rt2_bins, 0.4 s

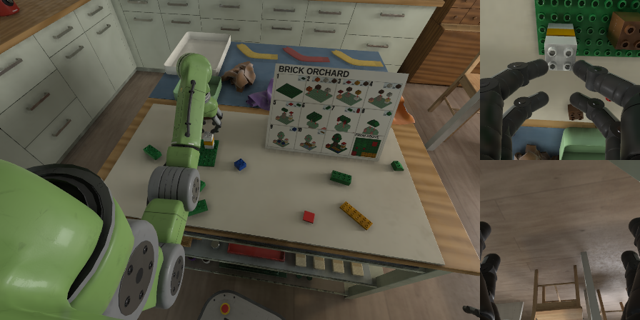R 306 -528 824, 3 -21 -98, 99 12 0, 126, tips 18 -74 147, 18 74 147, -18 74 147, -18 -74 147. L 588 369 962, 19 7 -98, -33 95 1, 22, tips 18 19 146, 18 -19 146, -18 -19 146, -18 19 146. Base. Head 24 52. Camera 102 30 1511, 56 25 -79, 40 -92 0

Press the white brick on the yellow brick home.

0 128 128 128 128 128 128 0 128 128 128 128 128 128 128 128 128 128 128 128 128 128 128 128 128 128 229 128 125 128 128 130 128 128 130 129 128 125 129 128 128 128 128 128
